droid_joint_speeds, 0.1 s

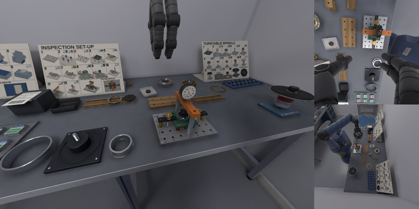R joints 164 22 -113 110 -76 66 -17, 482 -29 283, -1 0 -100, -99 -16 1, 80, tips 0 -52 177, 15 50 178, -15 50 178. Torso joints 281. Base. Head -3 34. Camera 141 -7 316, 83 -4 -56, -5 -100 0

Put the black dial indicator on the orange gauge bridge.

[-0.03, -0.07, 0.02, -0.07, 0.00, 0.00, 0.01, 0.47, 0.000, 0.000, 0.000, 0.000, 0.000, 0.000, 0.000, 0.000, 0.000, 0.000, 0.000, 0.000, 0.00, 0.00, 0.00]
